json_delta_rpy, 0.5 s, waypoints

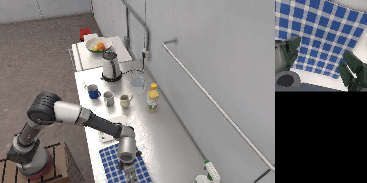R -23 -583 972, -1 1 -100, -100 -4 1, 95. Camera -422 -490 1981, 67 -24 -70, -34 -94 0

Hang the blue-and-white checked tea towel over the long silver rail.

{"arm": {"position": {"x": 5.1, "y": -1.0, "z": -64.1}, "rotation": {"roll": -0.3, "pitch": 0.0, "yaw": 0.0}}}
